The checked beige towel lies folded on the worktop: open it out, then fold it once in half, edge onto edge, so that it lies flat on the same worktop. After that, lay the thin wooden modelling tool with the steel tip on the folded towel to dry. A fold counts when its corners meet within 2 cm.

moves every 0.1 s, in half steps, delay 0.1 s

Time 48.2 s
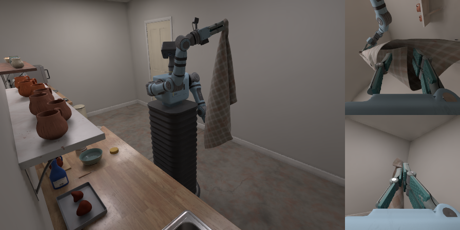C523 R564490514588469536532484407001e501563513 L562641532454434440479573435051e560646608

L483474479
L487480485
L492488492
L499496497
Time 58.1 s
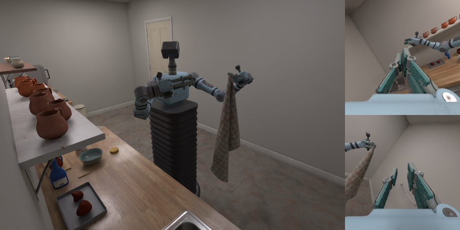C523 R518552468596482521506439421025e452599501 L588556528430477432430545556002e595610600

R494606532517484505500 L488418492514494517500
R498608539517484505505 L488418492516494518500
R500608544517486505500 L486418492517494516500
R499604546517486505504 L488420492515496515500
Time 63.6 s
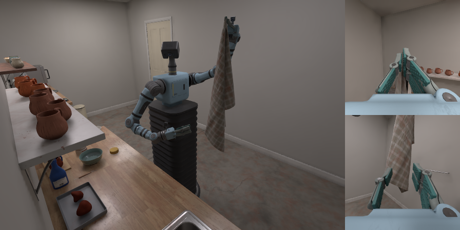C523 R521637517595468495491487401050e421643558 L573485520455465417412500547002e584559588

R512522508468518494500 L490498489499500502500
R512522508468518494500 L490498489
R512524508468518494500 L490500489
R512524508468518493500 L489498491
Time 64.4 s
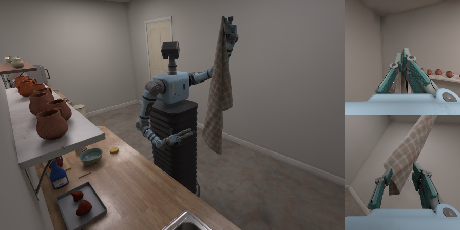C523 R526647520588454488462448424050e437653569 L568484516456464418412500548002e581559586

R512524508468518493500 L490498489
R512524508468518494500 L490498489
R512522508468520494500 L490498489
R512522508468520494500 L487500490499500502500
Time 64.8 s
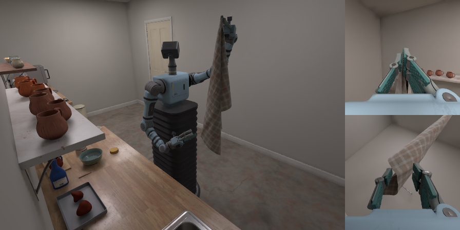C523 R528652522583446487449435443050e446655571 L566484513456464418412500548002e579558585

R511522509468518494500 L487498490
R511522509470516493500 L490498489
R510522507472516494500 L490498489
R511518505476514496500 L491500491
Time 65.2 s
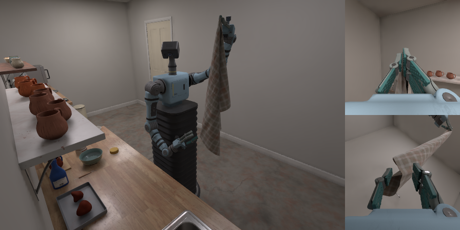C523 R530657523578439489439428466050e454657569 L564484511456463418412500548002e577558584

R509514504479512497500 L492500494
R505508504486508498500 L493498495497500501500
R503506503492504499500 L493498495
hold
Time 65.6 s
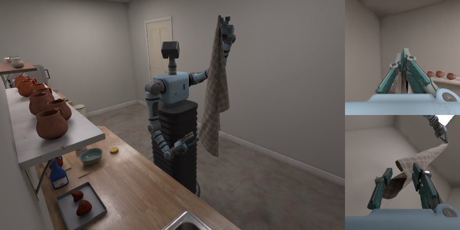C523 R531660524576436491435426481050e460657565 L562484509456462419412500548002e575558583

hold
hold
hold
hold
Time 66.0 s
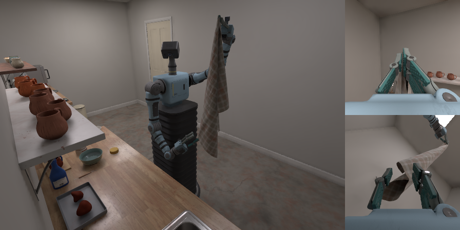C523 R532660524576436492435426481050e461657565 L562484509456462419412500548002e575558583

hold
hold
hold
hold
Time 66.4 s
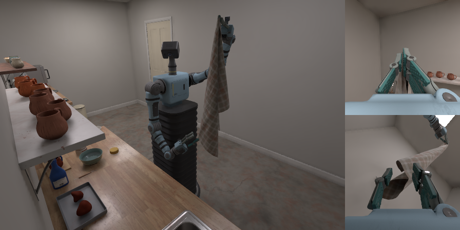C523 R532660524576436492435426481050e461657565 L562484509456462419412500548002e575558583

hold
hold
hold
hold
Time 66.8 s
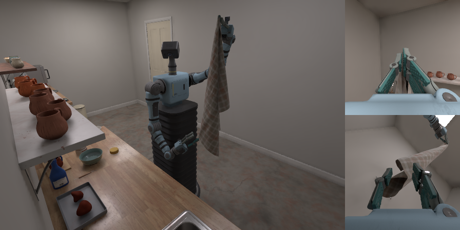C523 R532660524576436492435426481050e461657565 L562484509456462419412500548002e575558583

hold
hold
hold
hold
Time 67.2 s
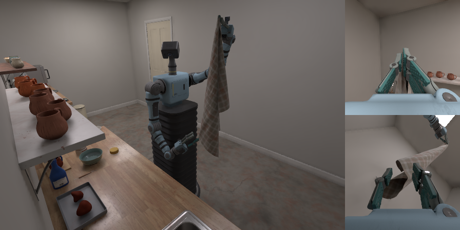C523 R532660524576436492435426481050e461657565 L562484509456462419412500548002e575558583

hold
hold
hold
hold
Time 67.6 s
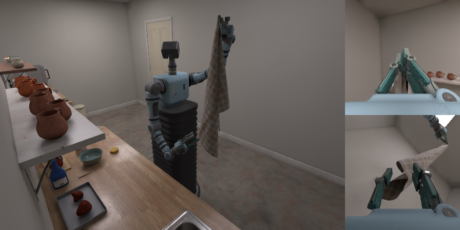C523 R532660524576436492435426481050e461657565 L562484509456462419412500548002e575558583

hold
R513522510494498515500
R527548518489498530500
R534576526483496543500
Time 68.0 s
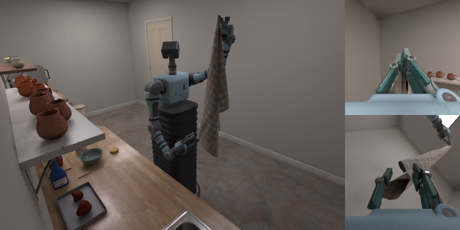C523 R533663525580440494440422483050e461657565 L562484509456462419412500548002e575558583

R535594529477496551497
R530614531471496560497
R523632532465494570500
R508646527457492573500
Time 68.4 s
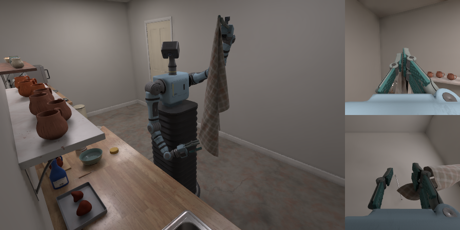C523 R540683531596471503472404496047e460657564 L562484509456462419412500548002e575558583

R491660520448492578500
R470664509439490578500
R452664494429488580500
R435650473421484579497
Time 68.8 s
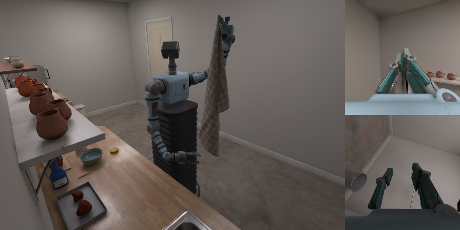C523 R537715535596526509521408534047e458657564 L562484509456462419412500548002e575558583

R425630456416480576500
R422608439408474573500
R429582429405468567500
R440550419400462563500
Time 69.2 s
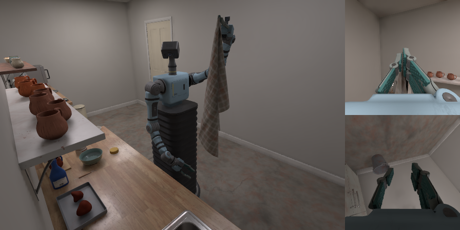C523 R522740525571570491545464582044e457657564 L562484509456462419412500548002e575558583

R459518414398458558496
R479486410393454553500
R500458412395454545500
R520434421392454537500
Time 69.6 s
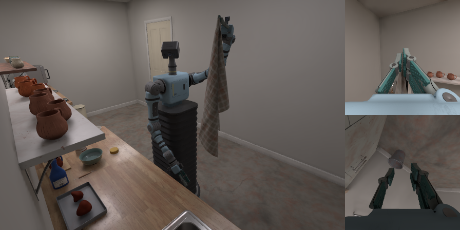C523 R515741507550574456516542589040e459657567 L562484509456462419412500548002e575558583

R533420436391452533500
R542422470400452528500
R547428499406452524496
R558424528411454513500
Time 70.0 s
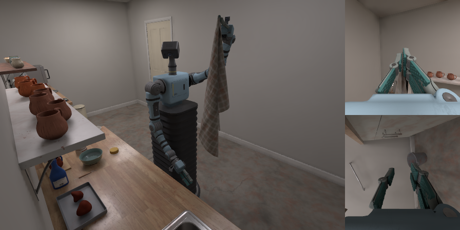C523 R522726497557543430477590536040e463657568 L562484509456462419412500548002e575558583

R563416545416454502500
R565396551421460491500
R564378553422464479500
R559362550425468467500
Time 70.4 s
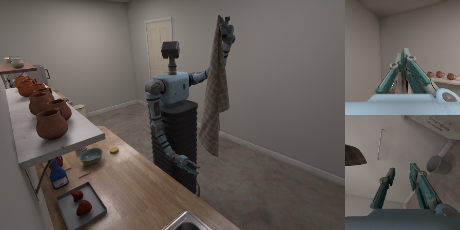C523 R535707505577503436474592472036e466657568 L562484509456462419412500548002e575558583

R546356549429472462500
R530360546435478458497
R515372544443482457500
R502388540451486458500
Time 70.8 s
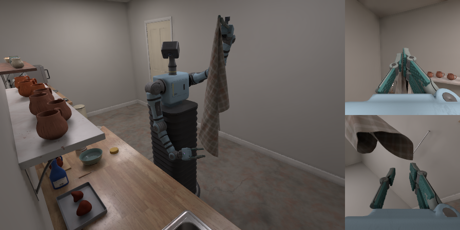C523 R543680515581457460503571430033e471656565 L562484509456462419412500548002e575558583

R494414532463490466500
R494448519479494478500
R498478505491498490500
hold
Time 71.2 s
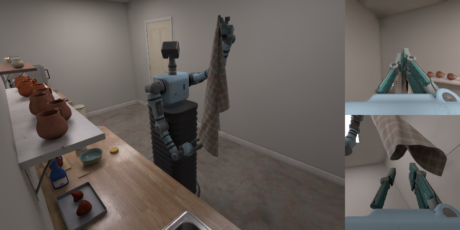C523 R543665521573436476519552417033e475655562 L562484509456462419412500548002e575558583

hold
hold
R500498500
R505494498501500498504
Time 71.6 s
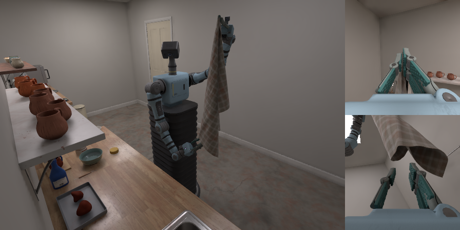C523 R543665521572435477519552416033e475655561 L562484509456462419412500548002e575558583

R514490493
R526484485503502499510
R536476479504502500500
R540472474504502500506
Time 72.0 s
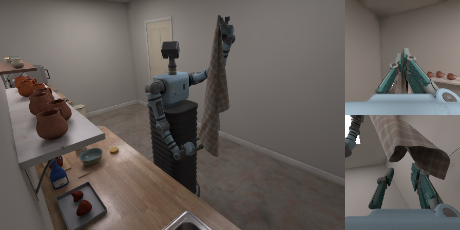C523 R547662519571434475519552417043e477655561 L562484509456462419412500548002e575558583

R542470475504502500500
R541468477504502500500
R536468479504500495500
R531466479503500493500
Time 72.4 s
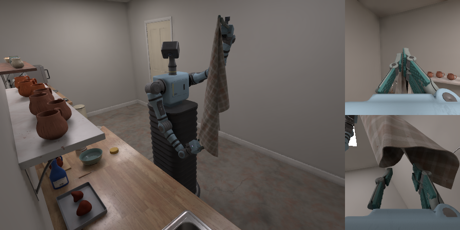C523 R555656514570434473519554418050e481654560 L562484509456462419412500548002e575558583

R526464481504498491500
R525462483504498491500
R523460484502498490500
R519462487502498490500
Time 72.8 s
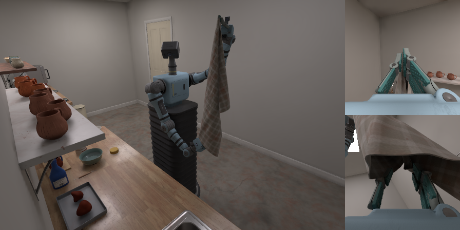C523 R561648510566430472524555420050e487651557 L562484509456462419412500548002e575558583

R513466490500498489500
R510466493500498491500
R509466495500496491500
R507468494499496493500
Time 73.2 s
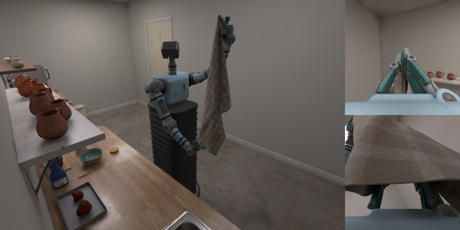C523 R563641507562426473529553420050e490650555 L562484509456462419412500548002e575558583

R506472496499498493500
R503478497
R503490499499500497500
hold
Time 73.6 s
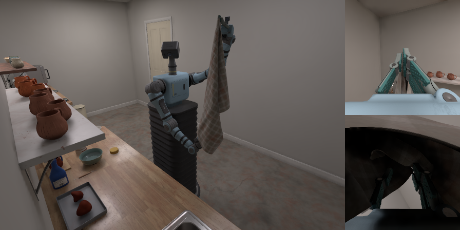C523 R564636507559423474532552421050e492649555 L562484509456462419412500548002e575558583

hold
hold
hold
hold
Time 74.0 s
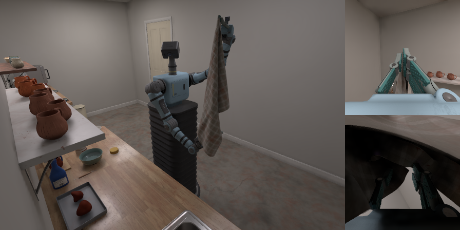C523 R565636506559423475533551420050e492648554 L562484509456462419412500548002e575558583

hold
hold
hold
hold
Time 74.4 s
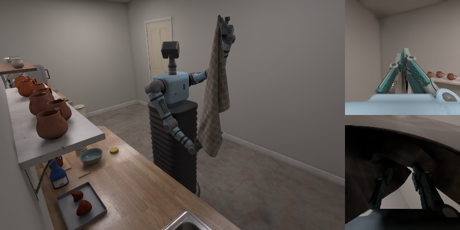C523 R565636507559423475533551420050e492648554 L562484509456462419412500548002e575558583

hold
hold
hold
hold
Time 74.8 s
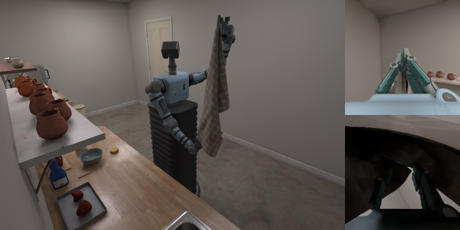C523 R565636506559423475533551420050e492648554 L562484509456462419412500548002e575558583

hold
hold
hold
hold
R503496497
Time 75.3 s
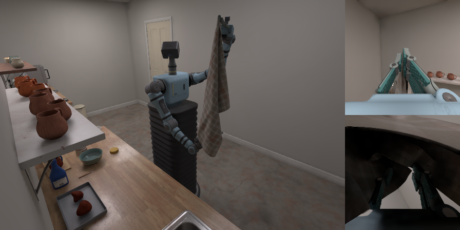C523 R565636506559423475533551420050e492648554 L562484509456462419412500548002e575558583

R507494494500500500490
R507494494500500500490
R503496497500500500490
R500498500500500500490
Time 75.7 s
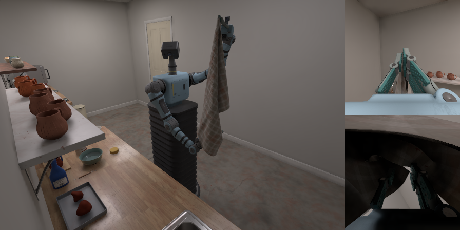C523 R566635506559423475533551420040e493648553 L562484509456462419412500548002e575558583

R499500502500500500490
R499500502500500500490
R500500500500500500490
R500498500500500500490
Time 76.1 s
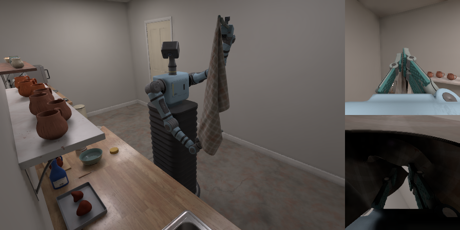C523 R566635506559423475533551420022e493648553 L562484509456462419412500548002e575558583

R500498500500500500491
R500500500500500500491
R499500502500500500495
hold
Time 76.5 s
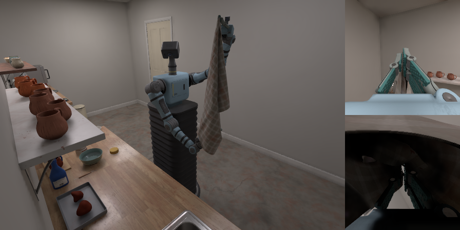C523 R566635505559423475533551421004e493648553 L562484509456462419412500548002e575558583

hold
R500500500
hold
hold
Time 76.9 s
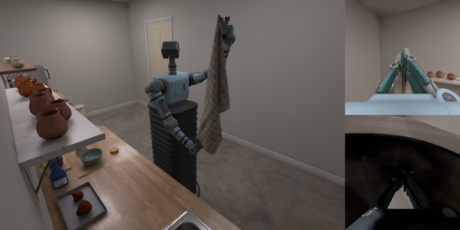C523 R566635506559423475533551421002e493648554 L562484509456462419412500548002e575558583

hold
hold
hold
hold
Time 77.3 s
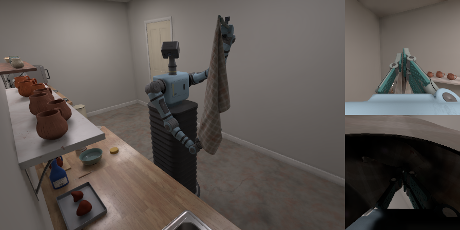C523 R566635506559423475533551421002e493648554 L562484509456462419412500548002e575558583

hold
hold
hold
hold
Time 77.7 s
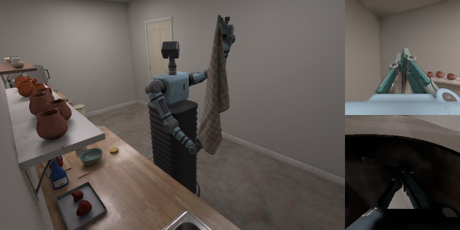C523 R566635506559423475533551421002e493648554 L562484509456462419412500548002e575558583

hold
hold
hold
hold
hold
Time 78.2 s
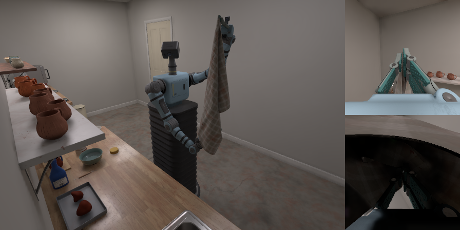C523 R566635506559423475533551421002e493648554 L562484509456462419412500548002e575558583

hold
hold
hold
hold
hold
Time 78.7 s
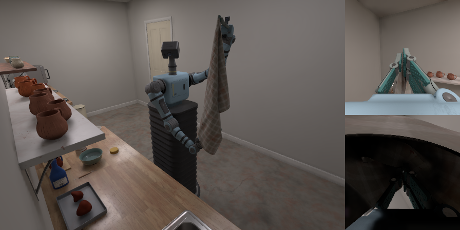C523 R566635506559423475533551421002e493648554 L562484509456462419412500548002e575558583

hold
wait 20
R498500499500500500512
hold
hold
